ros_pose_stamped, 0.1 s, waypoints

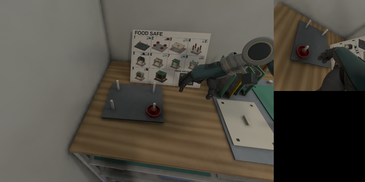R 447 -279 185, 1 0 -100, 56 83 1, 85, tips 15 -3 124, 23 97 126, 6 97 126, -10 40 66, -21 39 59. Base. Head -7 46. Camera 132 -15 553, 69 -8 -72, -12 -99 0
pose: {position: {x: 0.4468, y: -0.2787, z: 0.1846}, orientation: {x: 0.292, y: 0.957, z: 0.002, w: 0.005}}
gripper: {position: 0.0848}
thumb: {thumb_x: 0.0153, thumb_y: -0.0032, thumb_z: 0.1242}
index: {index_x: 0.0235, index_y: 0.0966, index_z: 0.1257}
middle: {middle_x: 0.0064, middle_y: 0.0967, middle_z: 0.1256}
ring: {ring_x: -0.0098, ring_y: 0.0402, ring_z: 0.0659}
little: {little_x: -0.0215, little_y: 0.0388, little_z: 0.0595}
base: {forward: 0.0000, left: 0.0000, turn_left: 0.000}
head: {pan: -0.123, tilt: 0.806}

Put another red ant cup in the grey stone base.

pose: {position: {x: 0.4303, y: -0.3488, z: 0.1952}, orientation: {x: 0.349, y: 0.937, z: -0.001, w: 0.004}}
gripper: {position: 0.0851}
thumb: {thumb_x: 0.0154, thumb_y: -0.0033, thumb_z: 0.1242}
index: {index_x: 0.0235, index_y: 0.0964, index_z: 0.1258}
middle: {middle_x: 0.0064, middle_y: 0.0975, middle_z: 0.1255}
ring: {ring_x: -0.0099, ring_y: 0.0405, ring_z: 0.0654}
little: {little_x: -0.0211, little_y: 0.0387, little_z: 0.0591}
base: {forward: -0.0001, left: -0.0003, turn_left: 0.000}
head: {pan: -0.125, tilt: 0.806}
